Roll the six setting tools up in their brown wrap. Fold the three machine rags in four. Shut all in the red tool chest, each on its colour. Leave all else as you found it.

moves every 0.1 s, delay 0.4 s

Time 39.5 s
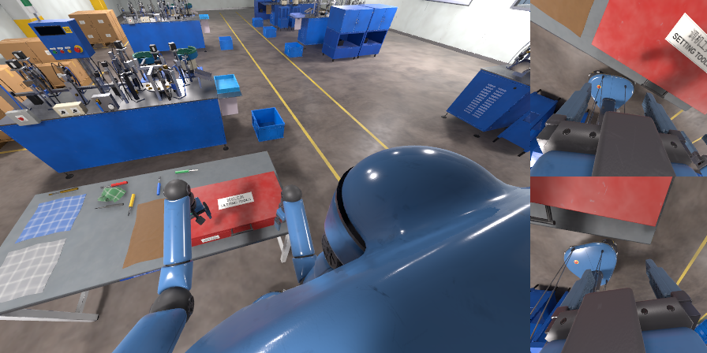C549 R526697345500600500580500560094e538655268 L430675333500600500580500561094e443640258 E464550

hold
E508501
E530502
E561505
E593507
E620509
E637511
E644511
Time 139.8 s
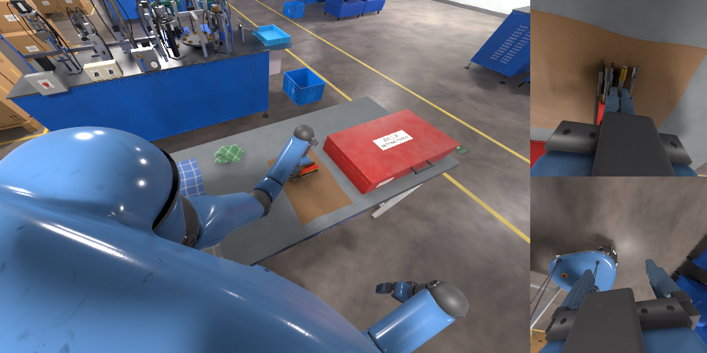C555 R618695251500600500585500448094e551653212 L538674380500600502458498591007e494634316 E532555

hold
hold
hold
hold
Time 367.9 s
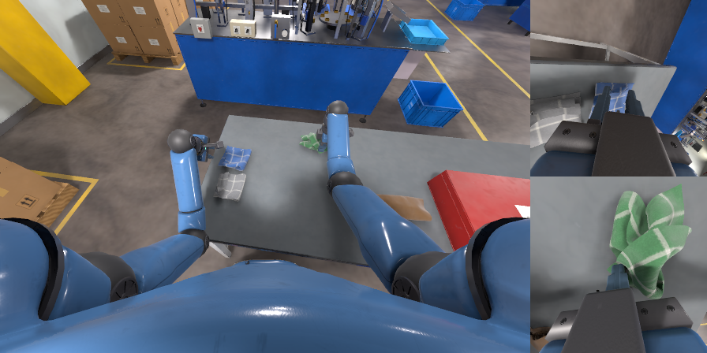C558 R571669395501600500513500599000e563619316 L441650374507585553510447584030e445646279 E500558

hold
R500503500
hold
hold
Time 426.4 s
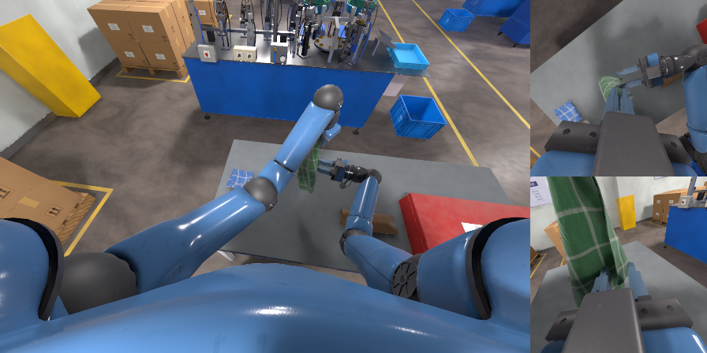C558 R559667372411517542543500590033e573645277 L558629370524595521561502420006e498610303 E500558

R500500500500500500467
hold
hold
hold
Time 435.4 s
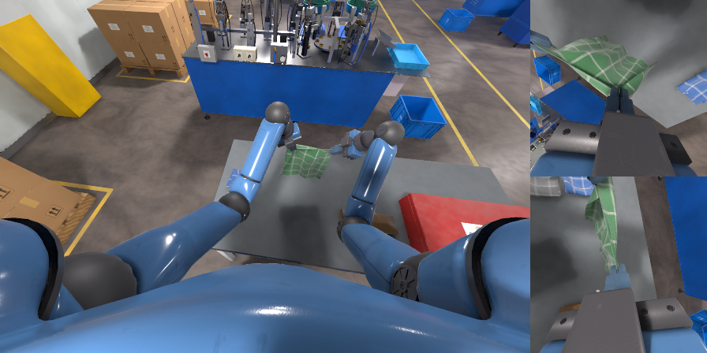C558 R572644372460583539516464592002e572641287 L531644376534592522408537486006e478627300 E500558

hold
hold
hold
hold
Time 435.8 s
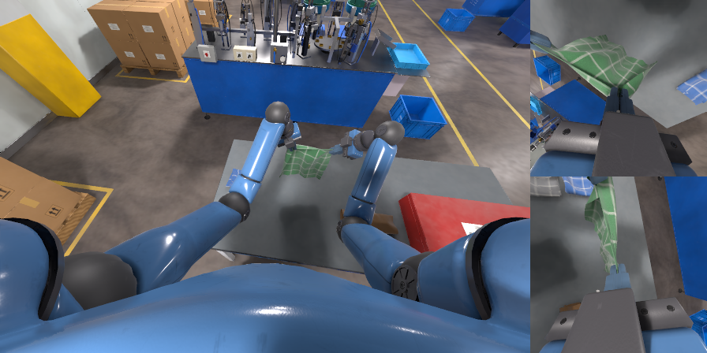C558 R572644372460583539516464592002e572641287 L531644376534592522408537486006e478627300 E500558

hold
hold
hold
hold
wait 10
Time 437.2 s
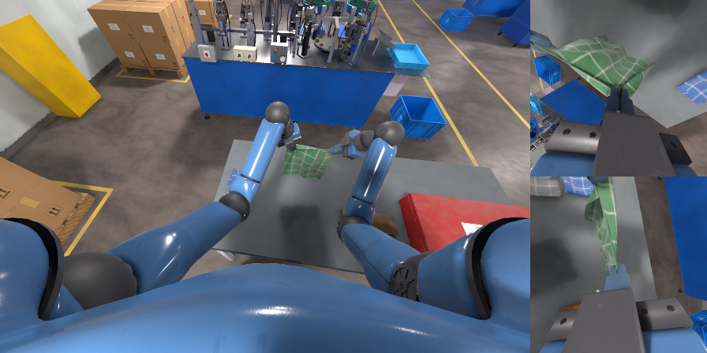C558 R572644372460583539516464592002e572641287 L531644376534592522408537486006e478627300 E500558

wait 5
R500499506501500499500 L495501507502501501500
R497500514501500498500 L492501515504502502500
R496500521501501497500 L489501522504502503500
R495499526501501496500 L488502527505503503500
R494500526501500496500 L487501528506504503500
R493500525501500497500 L487500526506504503500
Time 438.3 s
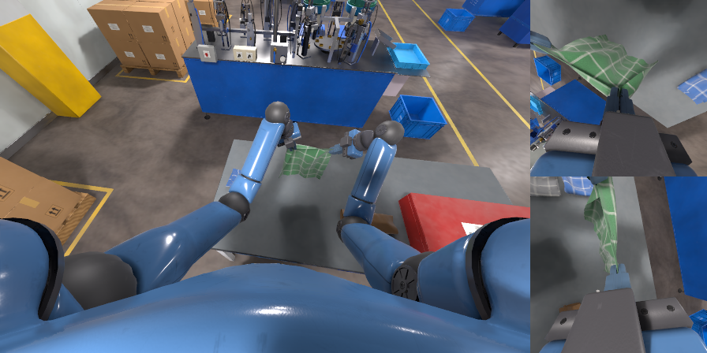C558 R571644373461583540516463592002e571640288 L531644377534591523408537488006e477626301 E500558

R493500524501501497500 L487500525507503503500
R494500524502501496500 L487500524507503503500
R495501524502501496500 L487500525506504503500
R496502524502501497500 L487502526506504503500
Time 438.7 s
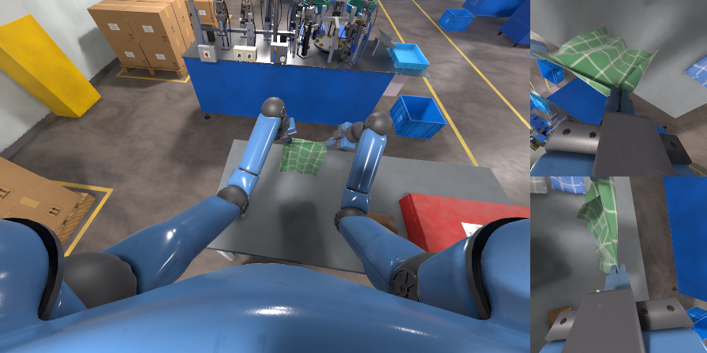C558 R568645383465585540514462591002e570637294 L527644387533590527406535496006e476623305 E500558

R495505525503500497500 L487505527507503502500
R495507526504500498500 L486508528507502502500
R495510527506501499500 L486511528507501501500
R495512527507501499500 L486513527507501501500
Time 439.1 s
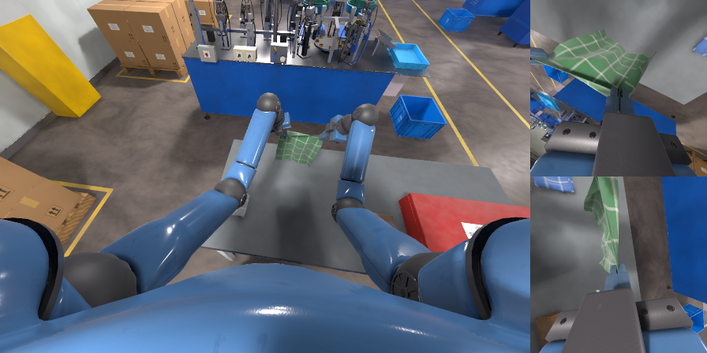C558 R564646394470585542512460591002e567633301 L523644398532589533405532506006e475619309 E500558

R495515522506501499500 L487516524507501502500
R497516517505501499500 L490517519507501502500
R501518508504500499500 L493519509
R503519498 L495520500502500501500
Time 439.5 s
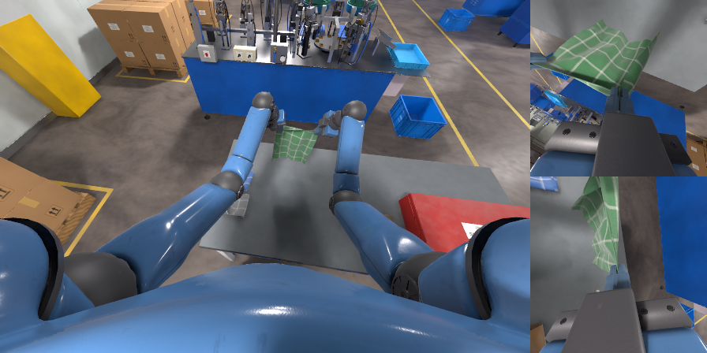C558 R560649406472584547511454588002e565629305 L518648410533585540406530514006e473616313 E500558

R505520489500501500500 L497522490
R506521483 L499522483499499501500
R506519479499501500500 L499520479498499501500
R507515477498500500500 L499517478498500502500
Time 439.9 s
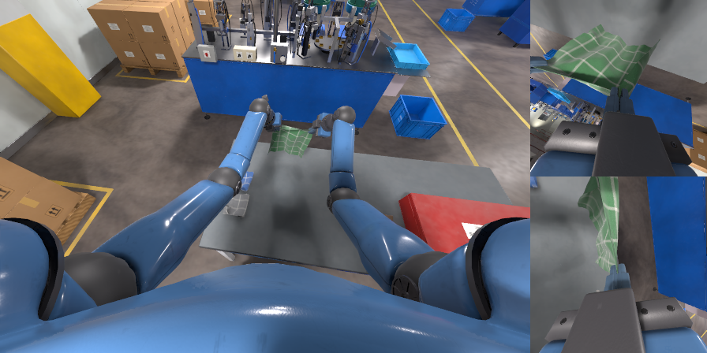C558 R557657413472580553510448585002e564629305 L516655417533582546406528519006e471614315 E500558

R507511476498500500500 L500514478
R508509475 L501511477
R508508473499500500500 L501509474499500502500
R508507471498500500500 L502507472
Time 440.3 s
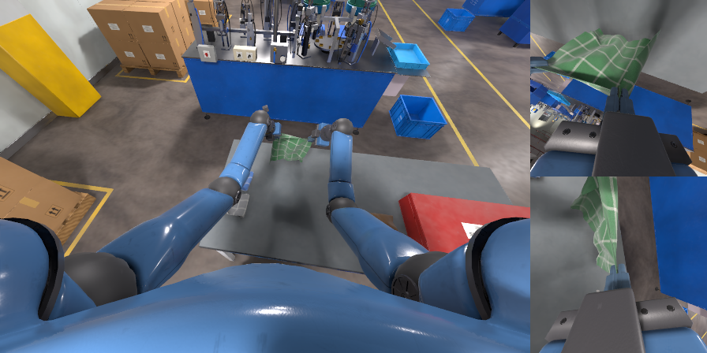C558 R558666407473581552511449585002e563634299 L516664411534582546406528519006e470621309 E500558

R508506471 L502507472499500502500
R507507473499501501500 L502508473
R507509474 L502510475499501502500
R507511475499500500500 L502512477
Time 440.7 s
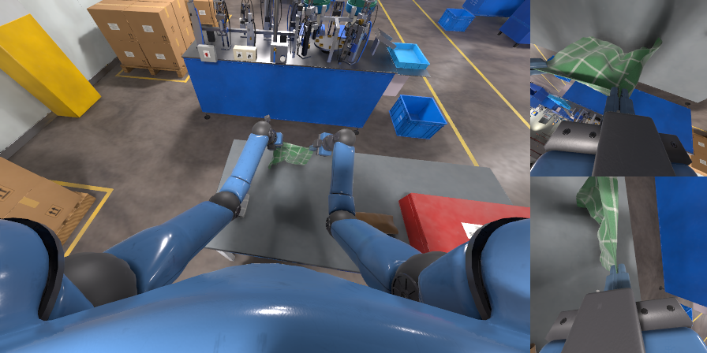C558 R560670397472582550510450586002e563640290 L518669400533583544406527520006e470629301 E500558

R508513476 L502513478500501501500
R508514477 L502514479500501502500
R508515477 L501515479500501502500
R508515477 L501517478501501502500
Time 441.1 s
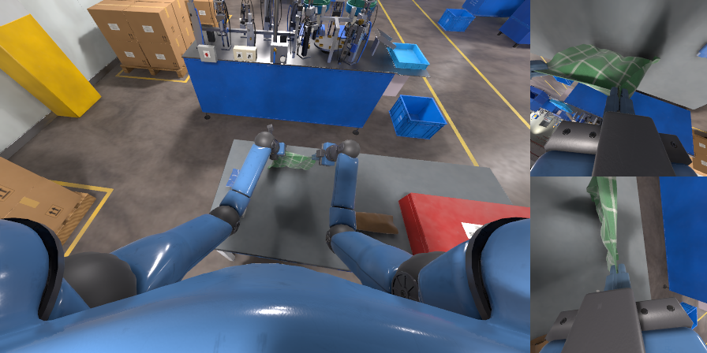C558 R562674385472582549511452587002e563645280 L521673389533584543406526522006e469636292 E500558

R507516478 L500518478501501502500
R506516479 L499518479500501502500
R506516478 L500517479500501502500
R506516478 L500517479
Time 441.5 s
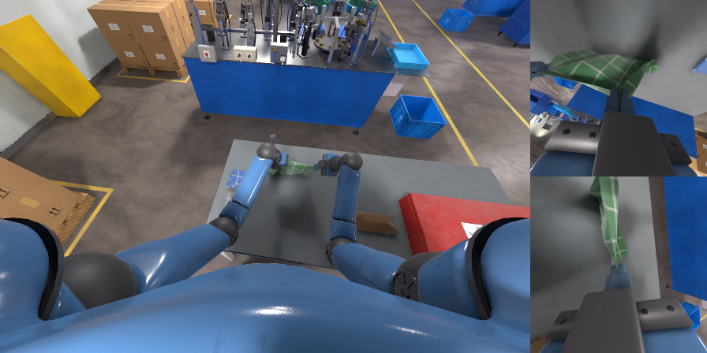C558 R564680375472583549511452587002e562648270 L523678379533585542406525524006e468640284 E500558

R506515477 L499517478501500501500
R506515477 L499516477
R505516477 L498516477500500502500
R504516478 L498517478500500502500
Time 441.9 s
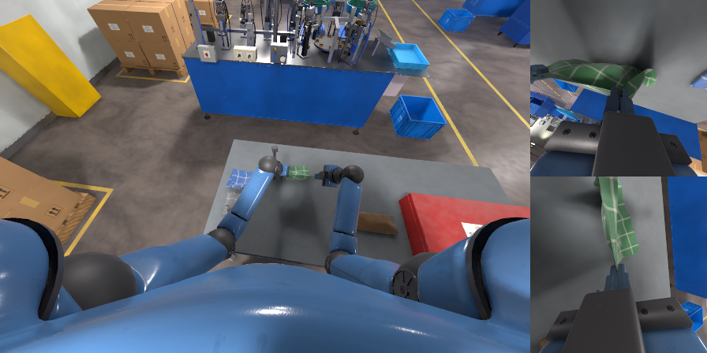C558 R566687365472583549511452587002e560651261 L524686370533585542407523527006e466644276 E500558

R504514478 L498518478
R504514478 L498517478500500502500
R505514478 L497516478
R505514477 L497516478500500501500
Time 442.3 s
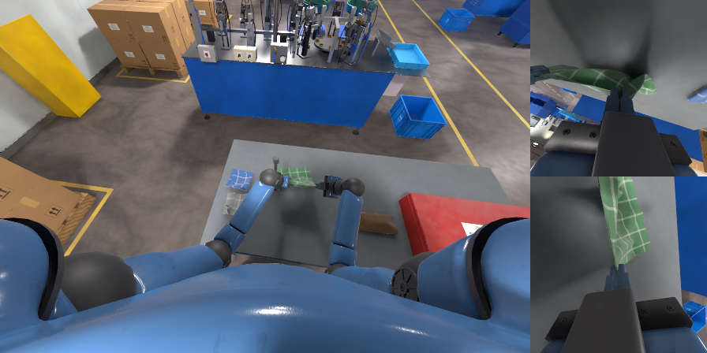C558 R567694356472583549511452587002e558652252 L526692360533584542407523529006e463648268 E500558

R505514477 L497516478
R505513477 L498516478
R505514477 L498516477
R505514477 L498515477
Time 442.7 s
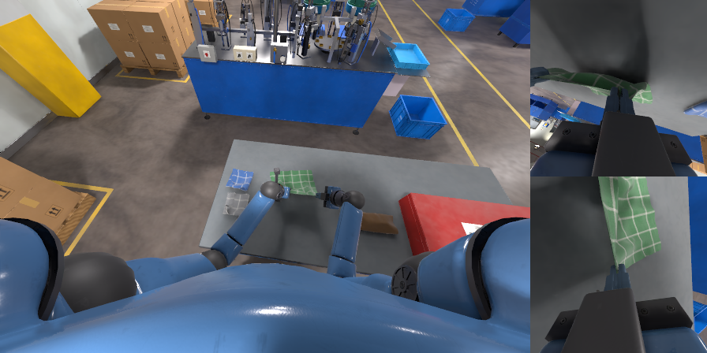C558 R568701346472583549511453587002e555652243 L526699350533584542407522530006e460650261 E500558

R505512478 L499514478
R505509481 L499513480
R505507485 L498510485
R504505489 L497508490
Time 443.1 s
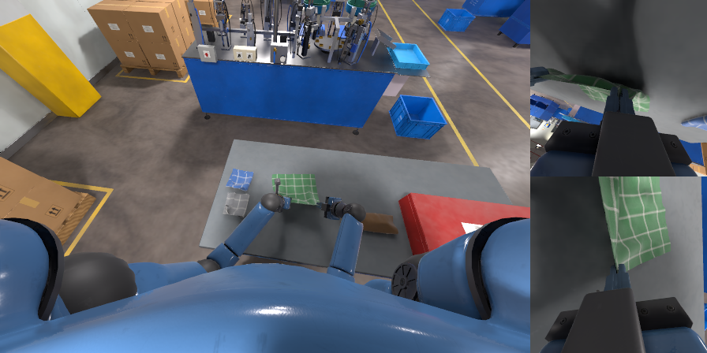C558 R569707336472583549511452587002e551651236 L527706341534584542407522530006e456651255 E500558

R503503494 L497505495
L496503498
L496502499
hold
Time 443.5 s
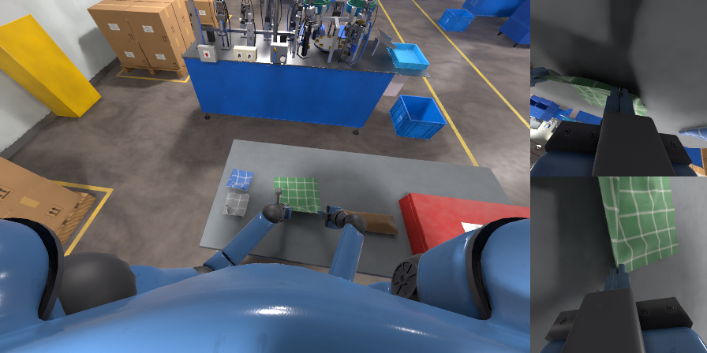C558 R570712328472583549511452587002e548651231 L528711333534584542407522530006e454652250 E500558

hold
hold
hold
hold
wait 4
